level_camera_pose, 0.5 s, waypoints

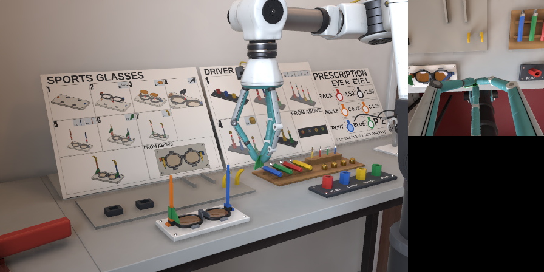R 120 258 856, 2 100 -4, 100 -2 -3, 6, tips 0 -10 199, 7 4 200, -9 5 199. Camera 369, 0 24 97, 100 0 0
R530564464502600496600498497006t500500500i500500500m500500500

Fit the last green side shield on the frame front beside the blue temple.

R518559456502600495578501562000t500505499i498499499m505495497
